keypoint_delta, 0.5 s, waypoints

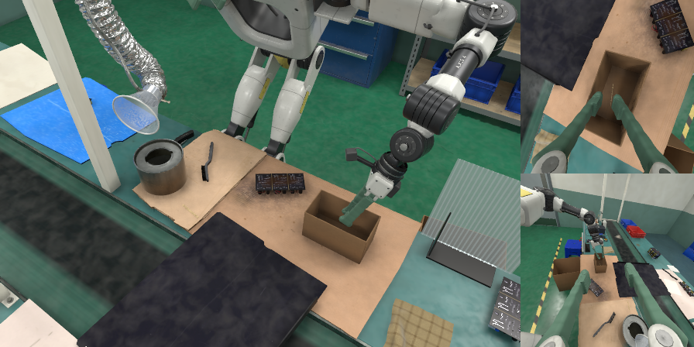R -129 408 976, 60 40 -70, -62 -32 -72, 70. L 221 795 618, -41 91 -8, 36 25 90, 20. Camera 1658, 0 72 69, 100 0 0

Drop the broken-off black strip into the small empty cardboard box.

R499500500501500502502499501 L506419501515510537486491465
